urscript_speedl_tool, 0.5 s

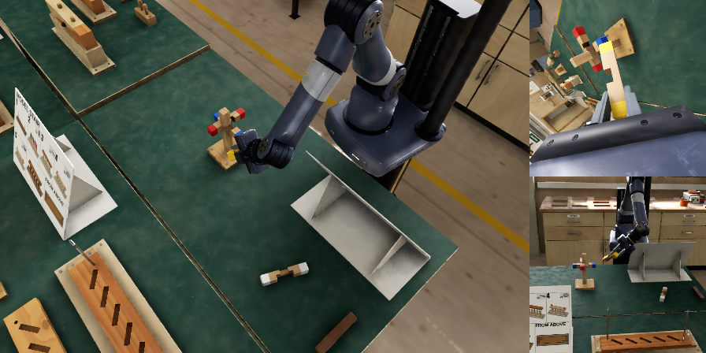R -82 877 679, -47 70 54, 37 71 -61, 25. Base. Camera 1902, 0 83 56, 100 0 0

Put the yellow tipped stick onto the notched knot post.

speedl(in_tool([0.059, -0.035, 0.013, -0.02, -0.01, -0.73]), a=5)
rq_move(255)
set_base([0.000, 0.000, 0.000])
